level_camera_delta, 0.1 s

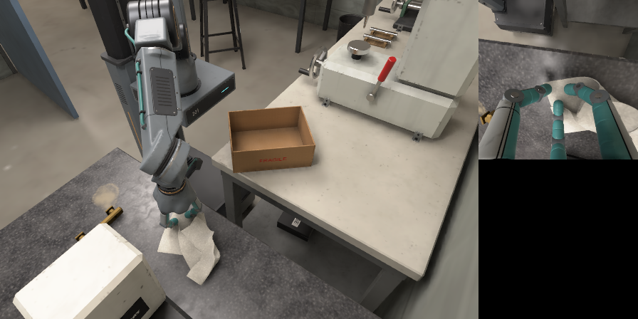R -171 653 424, -9 99 15, 49 17 -85, 24, tips 0 -20 146, 17 10 147, -17 10 147. Camera 771, -2 73 68, 100 3 0

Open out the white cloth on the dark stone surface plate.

R501501506500512499501t500501500i500500500m499500500
